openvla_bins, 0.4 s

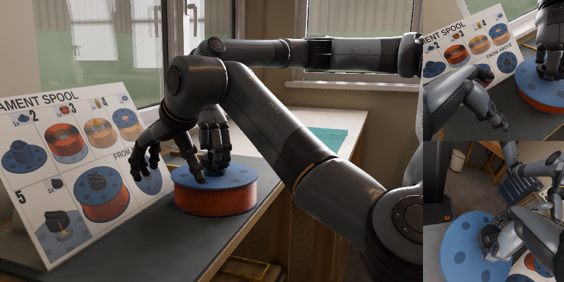R 10 36 909, 0 97 23, 27 22 -94, 60, tips 17 7 124, 27 83 125, 6 84 124, -14 43 56. L -72 57 748, 17 86 47, 84 12 -53, 96, tips 17 13 122, 29 -106 123, 6 -107 125, -18 -107 121. Camera 361, -1 -97 -23

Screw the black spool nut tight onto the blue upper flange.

127 129 128 128 124 126 120 128 128 128 128 128 128 128 128 128 128 128 128 128 128 128 128 128 128 255 128 128 128 128 128 128 128 128 128 128 128 128
